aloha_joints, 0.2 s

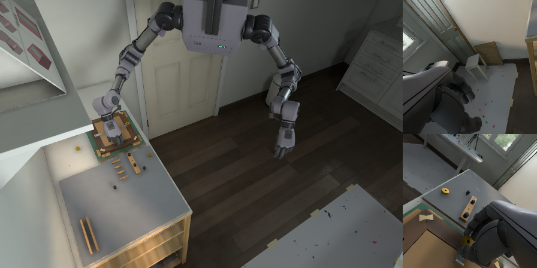R joints -12 40 92 70 -53 -52, 380 -426 63, 1 2 -100, 76 65 2, 17, tips 15 32 124, 22 64 125, 5 63 125, -11 40 59, -27 38 55. L joints -20 42 122 25 -59 24, 402 401 202, 0 -1 -100, -100 1 0, 34, tips 15 -23 124, 23 -71 125, 5 -71 125, -11 -40 66, -27 -38 60. Torso joints 709. Base. Camera 1228 66 1142, -68 -4 -73, -14 99 8
[-0.357, 0.738, 2.130, 0.441, -1.034, 0.422, 0.35, 0.015, -0.023, 0.124, 0.023, -0.071, 0.125, 0.005, -0.071, 0.125, -0.011, -0.040, 0.066, -0.027, -0.038, 0.060, -0.210, 0.691, 1.604, 1.214, -0.921, -0.910, 0.18, 0.015, 0.032, 0.124, 0.022, 0.064, 0.125, 0.005, 0.063, 0.125, -0.011, 0.040, 0.059, -0.027, 0.038, 0.055, 0.709, 0.000, 0.000, 0.000]

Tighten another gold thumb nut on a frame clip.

[-0.356, 0.736, 2.131, 0.439, -1.037, 0.421, 0.35, 0.015, -0.023, 0.124, 0.023, -0.071, 0.125, 0.005, -0.071, 0.124, -0.011, -0.040, 0.066, -0.027, -0.038, 0.059, -0.326, 0.600, 1.715, 0.771, -0.705, -0.296, 0.02, 0.016, 0.043, 0.121, 0.021, 0.057, 0.123, 0.005, 0.058, 0.123, -0.011, 0.041, 0.057, -0.027, 0.039, 0.053, 0.709, 0.000, 0.000, 0.000]
